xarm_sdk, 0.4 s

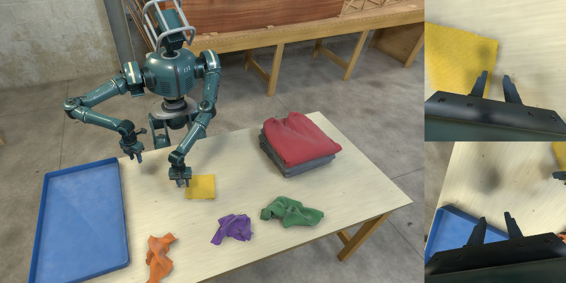R 373 -299 964, 1 1 -100, 72 69 1, 40. L 509 -97 828, 3 8 -100, -34 -94 -8, 34. Base. Camera 1319 -226 1938, -67 24 -70, 34 94 0
right.set_servo_cartesian([372.7, -298.8, 963.7, 179.4, 0.1, 133.7])
right.set_gripper_position(307)
left.set_servo_cartesian([509.5, -97.3, 828.2, -175.2, 0.0, -20.1])
left.set_gripper_position(266)
base.move(0.0, 0.0, 0.0)

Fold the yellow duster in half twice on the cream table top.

right.set_servo_cartesian([372.7, -298.7, 963.7, 179.4, 0.1, 133.7])
left.set_servo_cartesian([512.9, -92.5, 869.2, -177.6, -0.1, -19.9])
left.set_gripper_position(274)
base.move(-0.1, 0.0, 0.0)
